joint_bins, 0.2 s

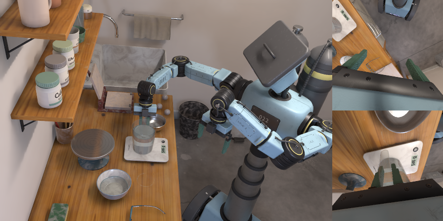R joints -18 82 18 106 91 -78 -32, 371 -478 102, 19 20 -96, -71 71 0, 22. L joints 100 -2 -66 73 93 -115 78, 418 -59 330, 0 0 -100, 0 100 0, 110. Torso joints 305. Camera 1329 420 1241, -62 -49 -61, -68 72 10

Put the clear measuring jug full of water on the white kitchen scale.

128 128 127 128 128 128 128 1 128 128 128 128 128 128 128 255 128
